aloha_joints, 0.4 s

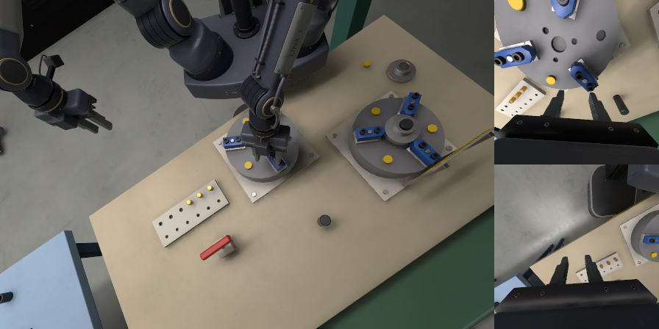R joints 12 -3 -18 111 -20 63 -22, 300 -419 292, 0 1 -100, 1 100 1, 32. L joints -35 43 -5 112 -40 26 45, 427 -7 155, 24 -9 -97, 36 93 1, 48. Torso joints 589. Base. Camera 638 22 763, -31 -14 -94, 13 97 -19
[-0.614, 0.752, -0.090, 1.954, -0.703, 0.450, 0.779, 0.43, 0.216, -0.055, -0.314, 1.940, -0.349, 1.099, -0.386, 0.29, 0.589, 0.000, 0.000, 0.000]

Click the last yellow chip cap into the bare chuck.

[-0.350, 0.598, -0.080, 2.077, -0.728, 0.406, 0.515, 0.43, 0.216, -0.055, -0.315, 1.940, -0.350, 1.099, -0.386, 0.29, 0.589, 0.000, 0.000, 0.000]
